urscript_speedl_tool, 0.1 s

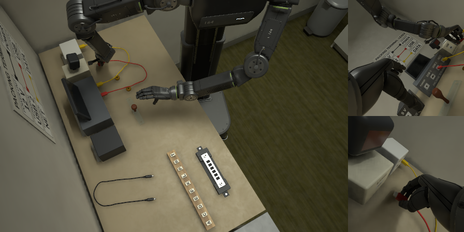R -377 1151 841, -11 99 -5, -42 0 91, 11, tips 12 28 105, 21 51 105, 6 52 104, -9 36 47, -18 35 43. L -116 1054 576, -72 67 -17, 69 72 -9, 81, tips 13 10 103, 18 -89 104, 3 -90 105, -11 -90 102, -24 -88 86. Base. Camera 1198, 1 91 42, 100 -1 0

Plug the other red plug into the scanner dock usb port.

speedl(in_tool([0.045, -0.004, -0.001, 0.00, 0.00, 0.00]), a=5) # right
rq_move(255) # right
set_thumb([0.000, 0.000, 0.000]) # right
set_index([0.000, 0.000, 0.000]) # right
set_middle([0.000, 0.000, 0.000]) # right
set_ring([0.000, 0.000, 0.000]) # right
set_little([0.000, 0.000, 0.000]) # right
speedl(in_tool([0.000, 0.000, 0.000, 0.00, 0.00, 0.00]), a=5) # left
rq_move(0) # left
set_thumb([0.000, 0.000, 0.000]) # left
set_index([0.000, 0.000, 0.000]) # left
set_middle([0.000, 0.000, 0.000]) # left
set_ring([0.000, 0.000, 0.000]) # left
set_little([0.000, 0.000, 0.000]) # left
set_base([0.000, 0.000, 0.00])
